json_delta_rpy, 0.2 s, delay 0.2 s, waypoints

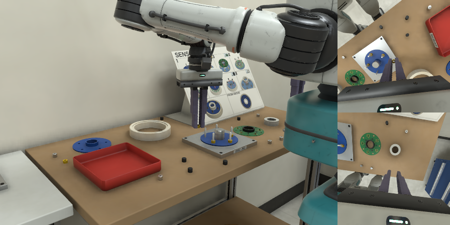R 319 -280 972, 0 0 -100, 0 -100 0, 22. L 418 100 920, -1 1 -100, 41 91 0, 11. Base. Camera -253 765 1236, 74 -61 -29, -63 -77 0

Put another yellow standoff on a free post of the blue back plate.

{"right": {"position": {"x": 0.3, "y": 0.1, "z": 0.5}, "rotation": {"roll": 0.1, "pitch": -0.2, "yaw": 0.0}}, "left": {"position": {"x": 13.2, "y": -37.2, "z": -2.9}, "rotation": {"roll": -0.5, "pitch": -0.9, "yaw": 0.0}, "grip": 0.00}, "base": {"forward": -0.4, "left": 0.0, "turn_left": 0.0}}
